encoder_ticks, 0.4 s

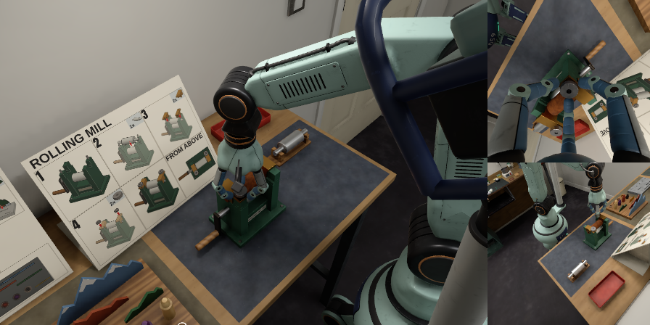R joints -16 -2 112 -3 60 14, 359 101 182, 0 0 -100, 100 5 0, 35, tips 0 -26 146, 22 13 147, -22 13 146. Torso joints 241. Base. Camera 47 519 820, 40 -56 -73, -81 -59 0
1866,2028,3326,2017,2734,2209,35,0,-26,146,22,13,147,-22,13,146,241,0,0,2048

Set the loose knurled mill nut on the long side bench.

1866,2028,3326,2017,2734,2155,22,0,-17,146,16,9,147,-16,9,146,241,0,0,2048
